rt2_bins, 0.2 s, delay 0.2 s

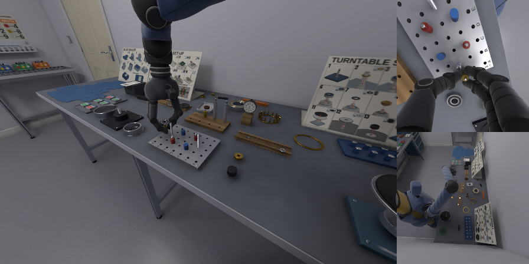R 579 93 49, -3 4 -100, -46 88 5, 2, tips 0 -13 176, 15 11 178, -15 10 177. Base. Head -3 34. Camera 143 -7 314, 83 -4 -56, -5 -100 0

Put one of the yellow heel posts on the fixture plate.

0 128 129 126 128 128 128 255 128 128 128 128 128 128 128 128 128 128 128 128 128 128
